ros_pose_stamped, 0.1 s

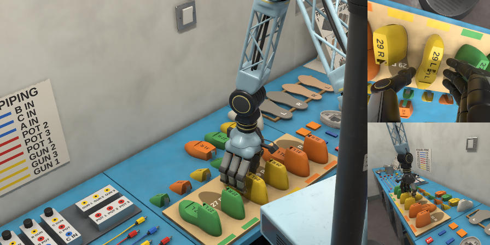R 534 53 75, 4 4 -100, -41 91 1, 67, tips 0 -43 176, 30 50 178, 0 47 178, -30 49 178. Camera -557 700 1067, 78 -33 -53, -44 -89 -9
pose: {position: {x: 0.5338, y: 0.0534, z: 0.0753}, orientation: {x: -0.210, y: 0.977, z: 0.013, w: 0.025}}
gripper: {position: 0.0666}
thumb: {thumb_x: 0.0000, thumb_y: -0.0433, thumb_z: 0.1762}
index: {index_x: 0.0303, index_y: 0.0503, index_z: 0.1781}
middle: {middle_x: 0.0000, middle_y: 0.0466, middle_z: 0.1784}
ring: {ring_x: -0.0303, ring_y: 0.0488, ring_z: 0.1782}

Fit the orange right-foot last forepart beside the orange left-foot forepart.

pose: {position: {x: 0.5434, y: 0.0525, z: 0.1091}, orientation: {x: -0.209, y: 0.977, z: 0.013, w: 0.025}}
gripper: {position: 0.0668}
thumb: {thumb_x: 0.0000, thumb_y: -0.0431, thumb_z: 0.1763}
index: {index_x: 0.0303, index_y: 0.0504, index_z: 0.1780}
middle: {middle_x: 0.0000, middle_y: 0.0471, middle_z: 0.1784}
ring: {ring_x: -0.0303, ring_y: 0.0492, ring_z: 0.1784}
